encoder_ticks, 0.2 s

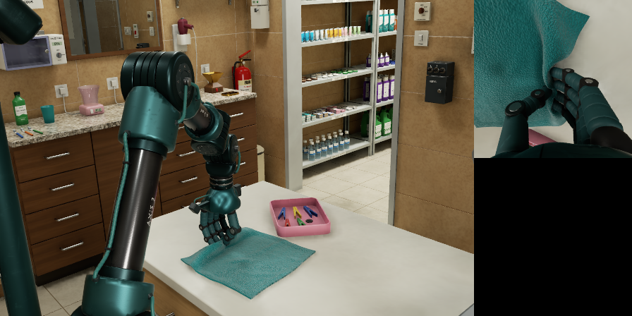R joints -31 27 105 -3 48 -66, 469 288 35, -2 3 -100, -17 99 3, 2, tips 0 -11 143, 35 4 146, 12 9 147, -12 8 146, -35 5 145. Camera -233 -660 625, 60 74 -30, 77 -64 -5
1690,2354,3246,2019,2592,1294,2,0,-11,143,35,4,146,12,9,147,-12,8,146,-35,5,145

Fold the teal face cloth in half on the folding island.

1723,2336,3260,2019,2597,1261,0,0,-10,143,35,4,145,12,6,146,-12,6,145,-35,6,146
